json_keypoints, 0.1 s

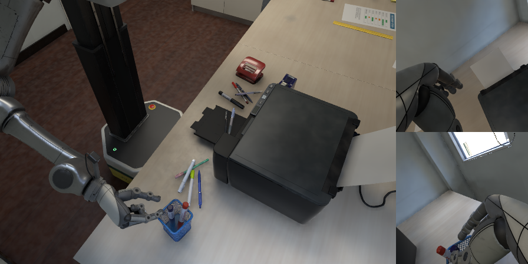R 551 -547 156, 64 64 -43, 70 -71 0, 10, tips 16 33 134, 17 70 136, 7 48 69, -11 45 61. L 674 -24 564, 0 0 -100, -100 0 0, 104, tips 9 10 133, 25 -112 135, 6 -113 135, -11 -113 131. Camera 777 -736 829, -29 54 -79, 88 48 0
{"right": {"points": [473.9, -623.6, 207.8, 540.0, -536.4, 156.4, 561.3, -557.9, 156.3], "thumb": [15.6, 32.6, 134.3], "index": [16.8, 70.3, 135.6], "middle": [6.9, 47.9, 69.1], "ring": [-11.1, 45.5, 61.4]}, "left": {"points": [674.7, -23.8, 683.8, 612.5, -23.5, 564.0, 736.2, -23.6, 563.6], "thumb": [8.8, 9.9, 133.1], "index": [24.9, -112.5, 134.8], "middle": [6.5, -112.6, 135.3], "ring": [-11.4, -113.1, 131.3]}}

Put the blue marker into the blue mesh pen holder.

{"right": {"points": [441.4, -633.4, 243.1, 502.2, -540.9, 191.9, 533.5, -572.1, 191.8], "thumb": [13.6, 21.6, 134.3], "index": [15.9, 80.3, 135.6], "middle": [6.9, 46.0, 74.5], "ring": [-11.1, 44.4, 67.6]}, "left": {"points": [674.1, -23.4, 684.1, 612.1, -23.3, 564.2, 735.8, -23.3, 564.1]}}
